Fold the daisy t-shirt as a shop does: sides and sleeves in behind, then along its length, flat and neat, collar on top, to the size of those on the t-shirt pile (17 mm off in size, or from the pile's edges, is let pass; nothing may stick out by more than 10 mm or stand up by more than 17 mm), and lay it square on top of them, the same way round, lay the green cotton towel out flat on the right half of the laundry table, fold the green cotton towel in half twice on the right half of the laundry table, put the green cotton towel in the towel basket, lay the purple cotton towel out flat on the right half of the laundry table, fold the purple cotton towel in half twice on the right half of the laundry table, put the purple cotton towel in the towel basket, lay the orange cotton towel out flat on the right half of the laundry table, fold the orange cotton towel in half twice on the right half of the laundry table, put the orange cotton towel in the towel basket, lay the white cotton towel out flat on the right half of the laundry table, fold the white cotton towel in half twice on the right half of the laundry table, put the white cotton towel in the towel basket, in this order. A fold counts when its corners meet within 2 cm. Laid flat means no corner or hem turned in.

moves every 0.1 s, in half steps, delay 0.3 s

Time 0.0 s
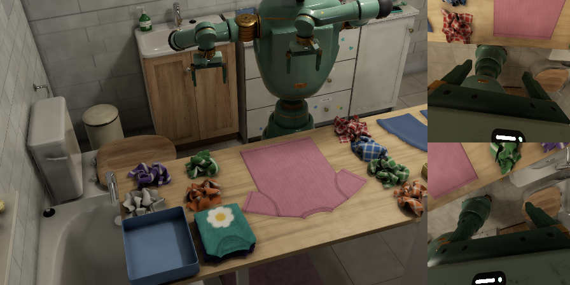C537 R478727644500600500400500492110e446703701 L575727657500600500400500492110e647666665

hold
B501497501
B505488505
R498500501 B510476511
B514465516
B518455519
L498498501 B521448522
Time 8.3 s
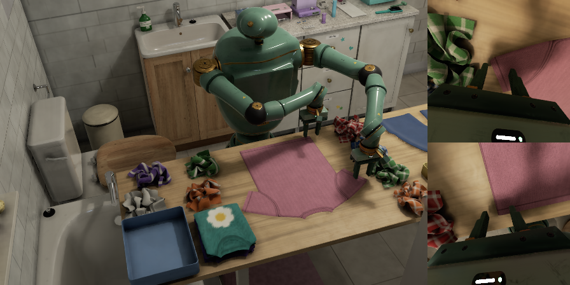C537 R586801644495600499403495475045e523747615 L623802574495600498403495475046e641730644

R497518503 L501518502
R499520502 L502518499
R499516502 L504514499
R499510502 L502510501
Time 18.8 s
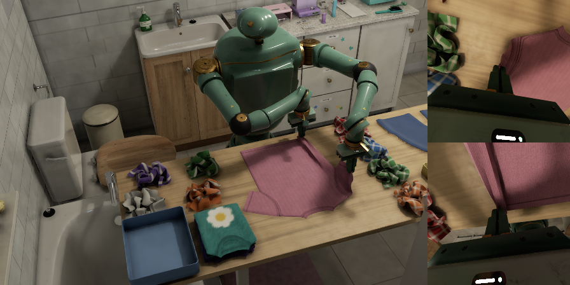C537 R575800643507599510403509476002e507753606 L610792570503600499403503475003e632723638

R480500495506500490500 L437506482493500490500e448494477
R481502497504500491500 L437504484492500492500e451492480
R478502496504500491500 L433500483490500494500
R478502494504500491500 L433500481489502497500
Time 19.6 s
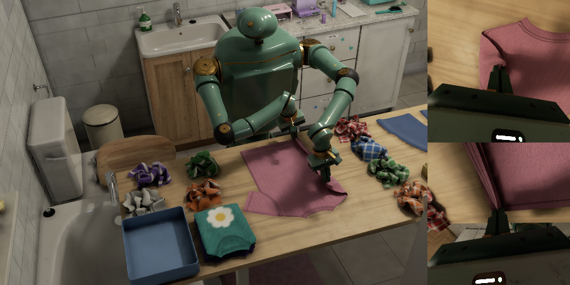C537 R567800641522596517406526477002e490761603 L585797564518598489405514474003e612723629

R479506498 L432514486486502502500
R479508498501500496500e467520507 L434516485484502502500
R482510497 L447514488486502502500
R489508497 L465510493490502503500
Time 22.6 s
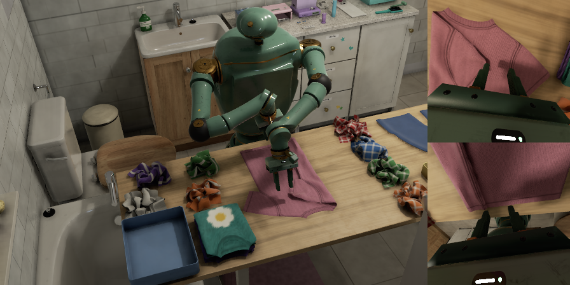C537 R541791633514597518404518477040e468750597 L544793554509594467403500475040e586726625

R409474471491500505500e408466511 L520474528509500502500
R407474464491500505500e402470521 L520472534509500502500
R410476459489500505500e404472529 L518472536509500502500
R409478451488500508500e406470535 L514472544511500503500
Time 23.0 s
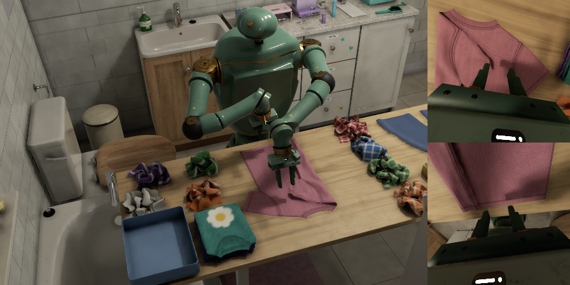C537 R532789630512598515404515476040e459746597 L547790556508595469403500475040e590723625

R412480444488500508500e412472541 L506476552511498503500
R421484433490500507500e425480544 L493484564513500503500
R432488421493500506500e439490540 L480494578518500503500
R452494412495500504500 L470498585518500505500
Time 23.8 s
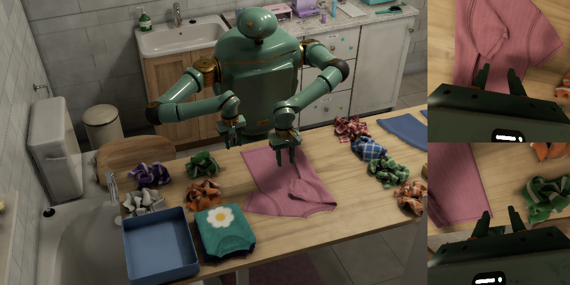C537 R498781605506600502403506475040e424737612 L547782579503599485403499475040e603712628

R508506396 L446500590516500504500
R517512398 L441510585513500501500
R525520404498500501500 L435524578505500496500
R528532413e563530472 L432538569503500495500
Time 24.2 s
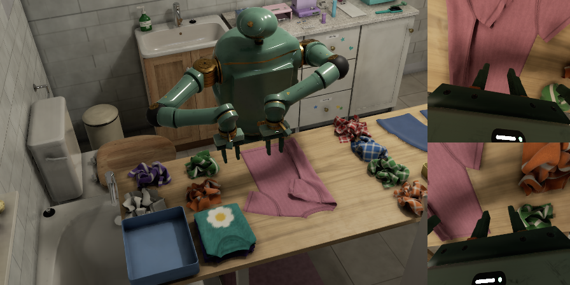C537 R496782584505600502403506475040e427739610 L538782597501600495403500475040e601708629

R530542423 L432548561
R533548433 L430554555501500498500
R537548440 L431556550501500498500
R531538456 L443548541501500498500e443552497
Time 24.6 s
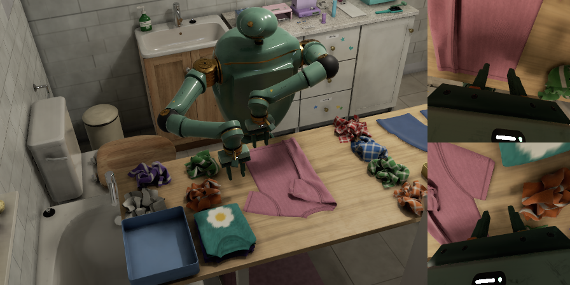C537 R500786563505600502403506475040e439742603 L525787614503600500403503475040e590707628

R524526473 L463534525e470552496
R515514486 L481516514e489532497
hold
hold
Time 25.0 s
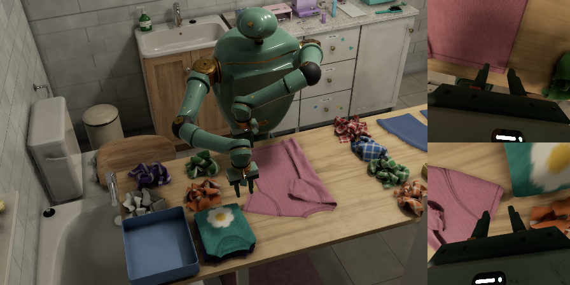C537 R507795551505600502403506475040e452748599 L511798624505600502403505475040e575715628

hold
R498506501 L501504502
R498514501 L501508502
R498520499 L501514502
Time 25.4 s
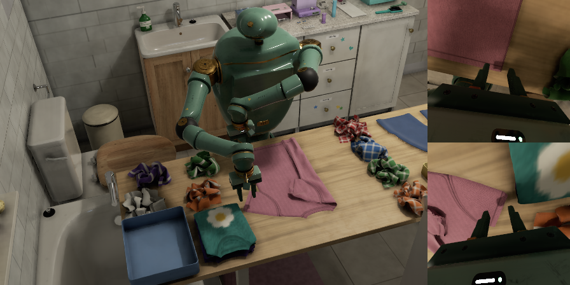C537 R509797549505600501403505475040e455749599 L509801626505600502403505475040e574719628

R499524498 L502518501e503524497
R501528498 L503520503e507532496
R501528498 L502520501e503530497
R500522500 L502514501e506516498
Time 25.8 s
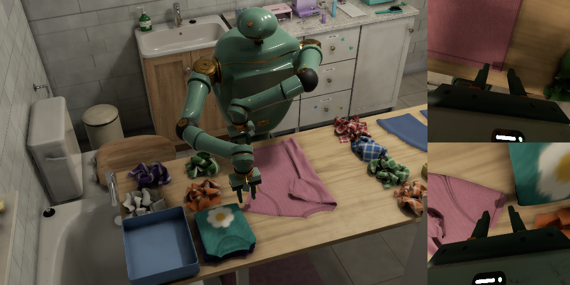C537 R508800548505600501403505475040e455750599 L509802626505600501403505475040e573720627

R501514502 L502508501e504508499
R501506502 L503504503
hold
hold
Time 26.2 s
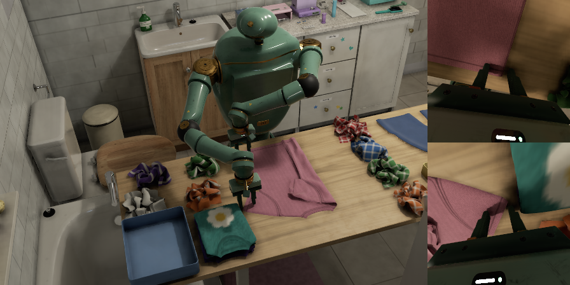C537 R508806548505600501403505475040e456753600 L510807626505600502403505475040e575726627

hold
R500500500500500500497
L500500500498500501497
R502498501500500500497 L502500501
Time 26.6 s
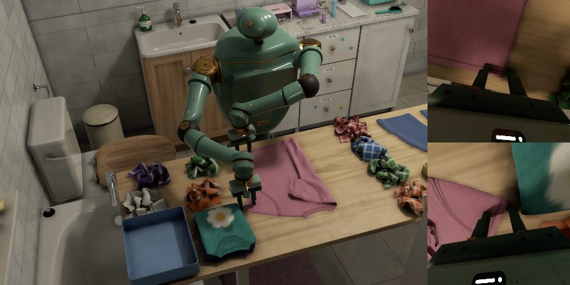C537 R508807548505600501403505475040e456754600 L510807626505600502403505475040e575726627

R505498503 L505500503500500500497
R509500504500500500497 L509500502
R509500504 L509500502500500500497
R507498502500500500497 L509500502
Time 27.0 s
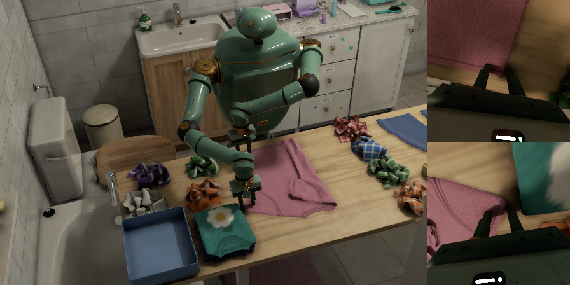C537 R509807548505600501403505475034e456754600 L510807626505600501403505475034e575726627

R507496502 L507500504500500500497
R507498504500500500497 L507500504
R507498504 L507502504500500500497
R507498504500500500497 L507502504
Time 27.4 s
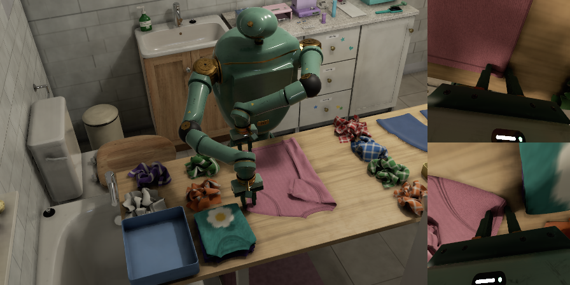C537 R510807548505600501403505475028e457754600 L512807626505600501403505475028e577726626

R507498504 L505502503500500500497
R505498503500500500497
L502502501500500500497
R501498502500500500497
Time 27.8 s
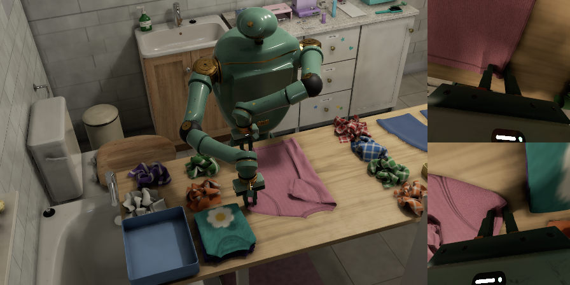C537 R512807549505600501403505475022e458753600 L513807627505600501403505475022e578725626

L500502500500500500497
R500500500500500500497
L498502501500500500497
R500498500500500500497
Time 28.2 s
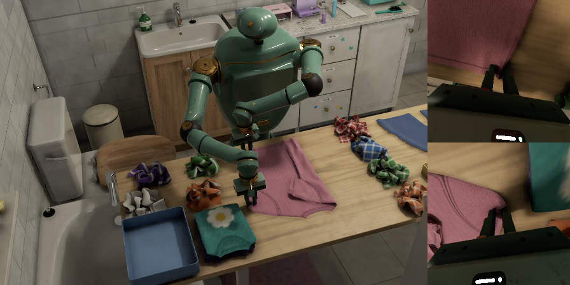C537 R512806549505600501403505475016e458753600 L514807627505600501403505475016e578725626

L500502500500500500497
R498498501500500500497
L501502502500500500497
R498500501500500500497
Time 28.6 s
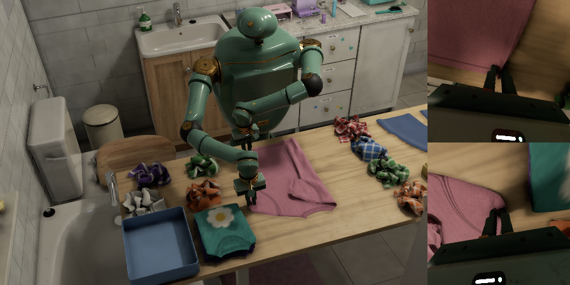C537 R512806549505600502403505475010e458753600 L514807627505600501403505475011e578725626

L500502500500500500497
R499498502
hold
hold
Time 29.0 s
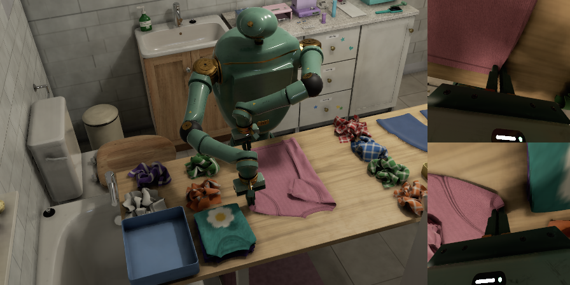C537 R512806549505600502403505475003e458753600 L514807627505600501403505475004e578725626

R500500500500500500507
R502492501498500501505 L501498502499500502505
R507480502 L505492503499500504500
R514466504499500502500 L509484504502500508500
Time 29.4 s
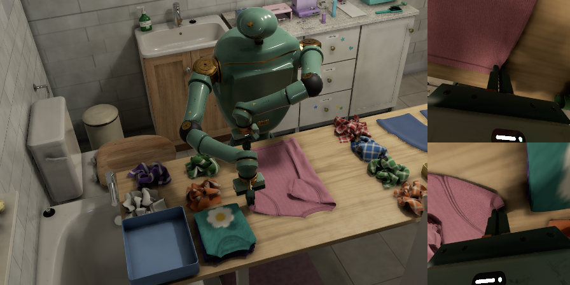C537 R512806549505600502403505475003e458753600 L514807627505600502403505475004e578725626

R527460507 L513476503505500509500
R539460512497500505500 L518476503503500512500
R544464515491500507500 L521480507502500514500
R550468515488500508500 L523484508502500516500
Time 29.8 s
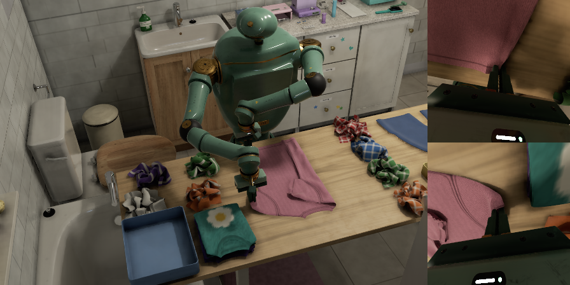C537 R514802550504600500403504475003e458752599 L515805627501600502403502475004e581724626

R551476513488500508500 L523486508502500514500
R553486512488500508500 L525490508502500514500
R558494515489500505500 L529494506501500512500
R561498516488500503500 L529498508501500512500
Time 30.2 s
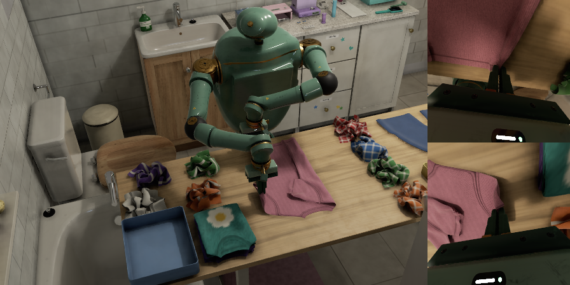C537 R524794552500600494403498475003e464747597 L520801628491599504404492475004e592724625

R561500516488500501500 L525498509499500513500
R559502517488500501500 L524500512497500513500
R559502519488500501500 L526502511499500511500
R562500520488500501500 L527502509499498511500
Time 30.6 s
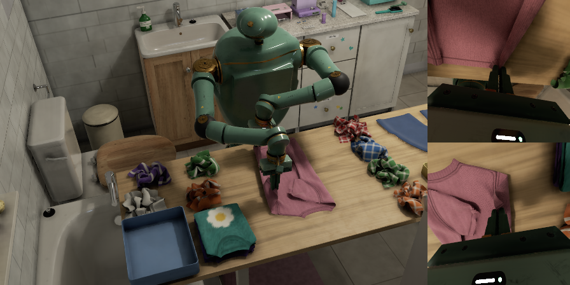C537 R536793555496599486403492476003e473745596 L526800630481598505405483475004e604725626

R562498520489500499500 L525502508499498511500
R561502518489498499500 L525504508499500511500
R558508515491498496500 L524504506498500509500
R560512514492498494500 L524506506498500507500
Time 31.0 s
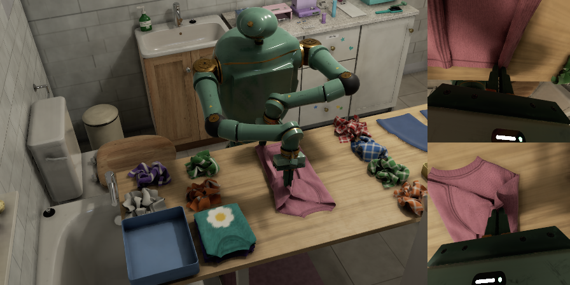C537 R549794559495597477403489476003e484745597 L531800632473596503407474474004e615728629

R558516515492498494500 L523510508498500507500e535524519
R549516513493500496500 L519512507e532526518
R536514511495500495500 L516510504499500504500e523518514
R521508507 L509506502
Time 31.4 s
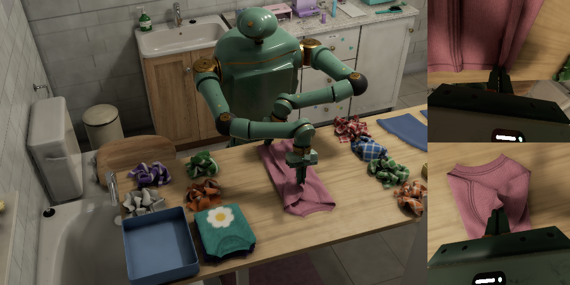C537 R562796562497596471403490476003e494746599 L536801633467594502409468475004e624732633

hold
hold
L501498502
hold
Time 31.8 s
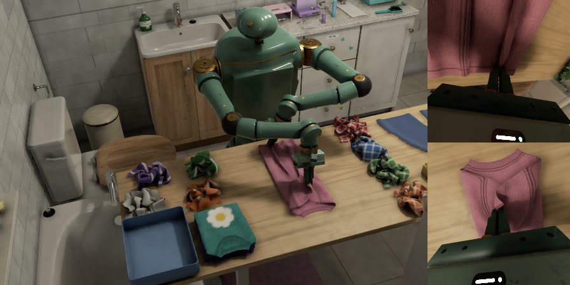C537 R569799563499595468403492477003e500748601 L539803633464593501409466475004e629735636

R500500500
R504500499
R507502496502500501500
R509502493504500501500
R510502491506500500500
R510502493504500501500
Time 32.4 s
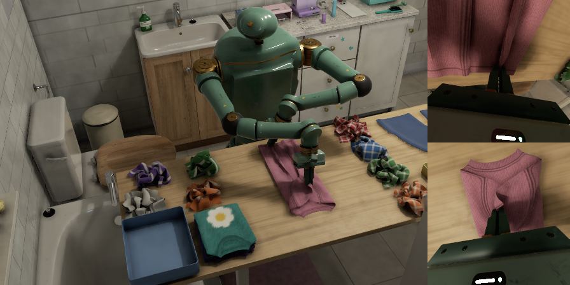C537 R569799563499595468403492476003e501748602 L539803634464593501409466475004e629735636

R510502493505500503500
R509500493
R503500497502500499500
R499500498
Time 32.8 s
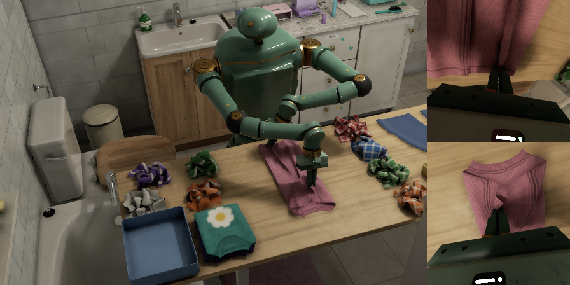C537 R571800561499596472403492476003e505747603 L539803634464593501409466475004e629735636

hold
hold
R501498502
hold
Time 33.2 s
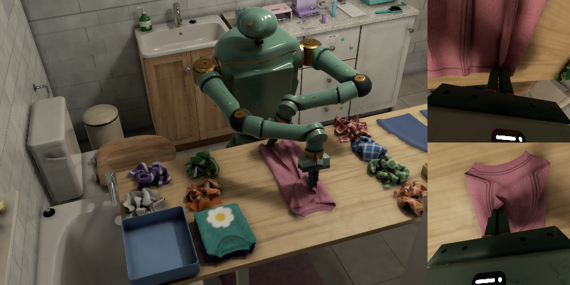C537 R572800560498597474403492476003e508747604 L539803634464593501409466475004e629735636

hold
R502498501
hold
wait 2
R509500502498500501537 L507498502500500500536
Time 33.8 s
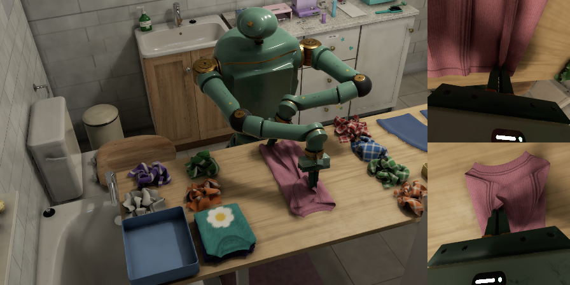C537 R573800560498597474403492476003e508746604 L539803634464593501409466475004e629735636

R518500503496500499500 L516498506
R522500506493500498500 L521498507
R522500504493500498500 L519498507
R524498506495500497500 L519498507502500499500
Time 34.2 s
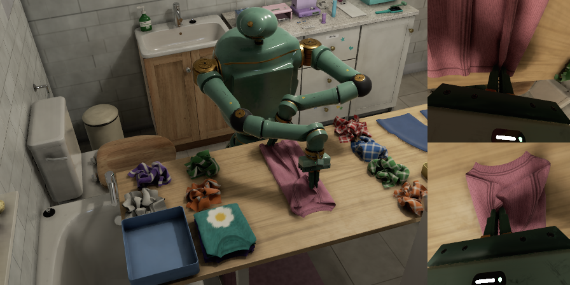C537 R573800560498597474403492476021e509746605 L540803634464593502409466475007e630735636

R529496506495498495500 L519498507503500497500
R529496508492498494500 L523496508505500496500
R526494511492498492500 L527492507507502496500
R516478514495498491500 L533478507507502488500
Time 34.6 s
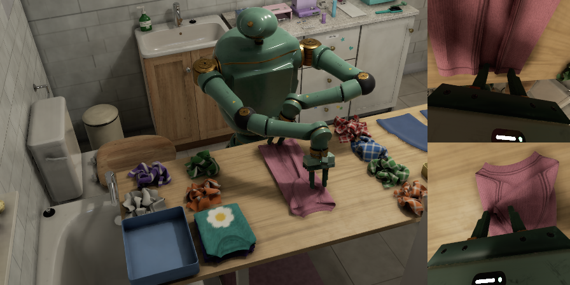C537 R578800561499595470403492476040e513746607 L544803635464593502409466475040e634735639

R505458517500500492500 L537462506505502482500
R496444522502500493500 L535452505505502480500
R494446522503498495500 L530454502504502484500
R496466514 L519470501
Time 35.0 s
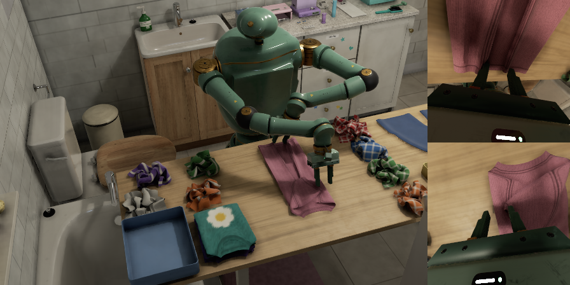C537 R584798563505594466403496475040e513746607 L550801636469595506408471474040e637731641

R497488505 L506490500501500498500
R501498502 L500498500
hold
hold
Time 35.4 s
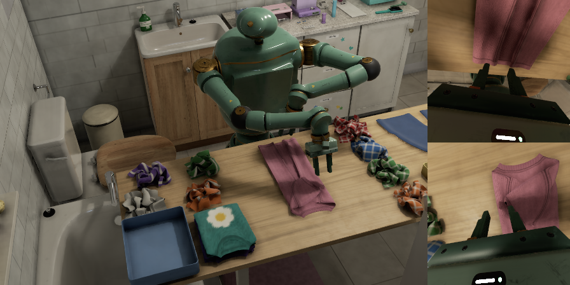C537 R583788567509594467403500475040e509743604 L556792637479597509405482474040e637720642

hold
R482496509501492502505 L503500503498508499505
R462492521501484504500 L507498504495516497500
R442490529502476506497 L510496506493526496500
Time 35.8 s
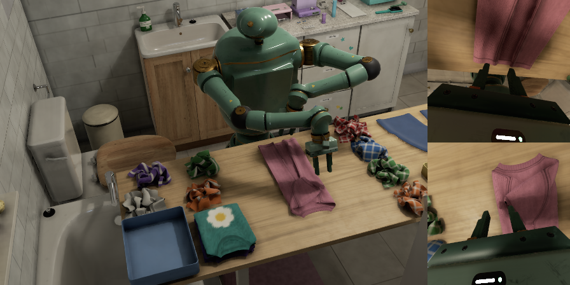C537 R583788567509594467403500475040e509743604 L556792637479597509405482474040e637720641

R431490536502470508500 L512496507492532494497
R426490539502466508500 L515498508490534494500
R424492542503464510500 L514500506490534494500
R428494539503464510500 L512500507490534493500
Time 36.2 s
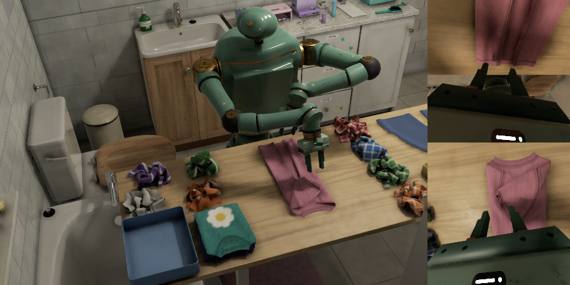C537 R574786572510594469408497462042e500744601 L558792637482598508402483489045e637719642

R431496536503466510500 L512498507490536493500
R436496537503466510500 L512498507492536494500
R442498539503466510500 L512498507492534494500
R447500542503466510500 L510500506490534494500
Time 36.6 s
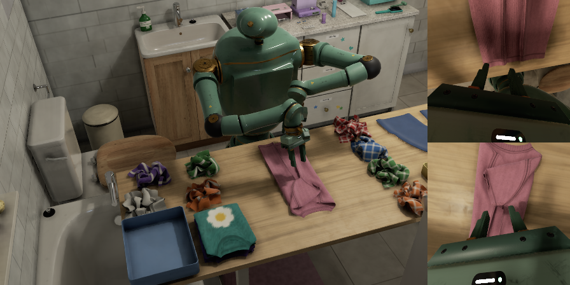C537 R559785580513595472421493439042e483746597 L561792639488599504402488515042e637719642

R452502543503466510500 L507500504490534494500e499506498
R457502547503464512500 L505500505490536494500
R464502550503464510500 L505498503490536494500
R471502554501466510500e482504503 L503498503492534494500
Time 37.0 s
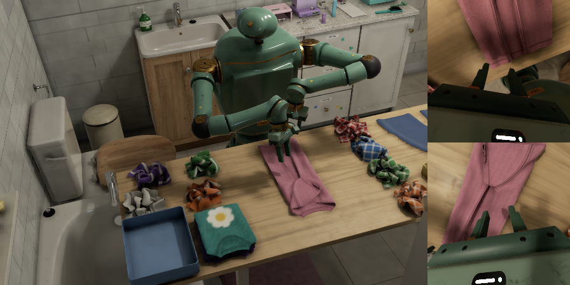C537 R548784588513596476439489421042e471746596 L564792640493600500409494541042e637718642

R477502558502466508500 L502500506492534494500
R478504564502466508500 L500504506494536493500
R478506570502468506500 L497506505496536493500
R479512572501468504500 L497508503496534495500
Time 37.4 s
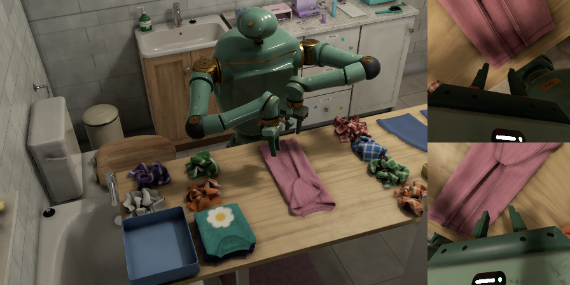C537 R541785599513597481462487408042e465746597 L564791640496600495423500563042e637719642

R481520574501468504500e502522506 L497510505496534495500
R483528571502468506500e506530507 L499514504496536493500
R483532571504468505500e508532508 L499518504496536493500
R484534569504468505500e509534510 L499520504496536495500
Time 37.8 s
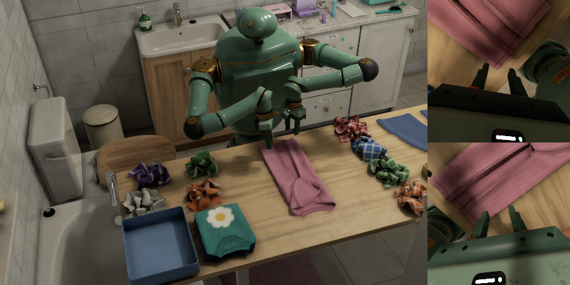C537 R536787614514598484486486402042e463747597 L564793641498600492442506581042e635720640

R485536566501470504500 L497520505496534495500
R487530551501476504500 L497514505496528495500
R489522534501482502500 L499510502497520497500
R494512516
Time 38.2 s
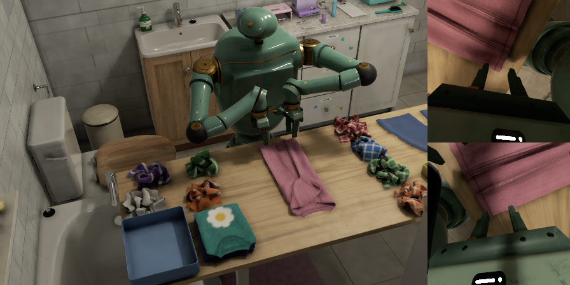C537 R533794628513598489510487401042e464754599 L564797642500599489467510594042e633724638

hold
hold
R500498500
hold
